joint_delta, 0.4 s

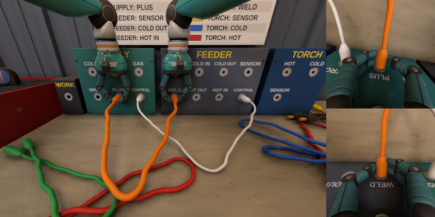R joints 104 25 -92 49 103 -77 -49, 606 -43 80, 6 0 -100, -5 100 0, 17, tips 0 -15 145, 12 20 146, -12 19 146. L joints 101 43 -92 65 100 -75 -40, 606 162 80, 9 1 -100, -14 99 0, 18, tips 0 20 144, 12 -14 145, -12 -17 146. Torso joints 473. Base. Head 0 23. Camera 198 0 211, 92 0 -39, 0 -100 0

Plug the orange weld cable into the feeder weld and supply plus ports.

R496473505437498497461485t500531481i500478490m500475489 L496479504451502497471486t500470484i500523489m500521490 B500500500
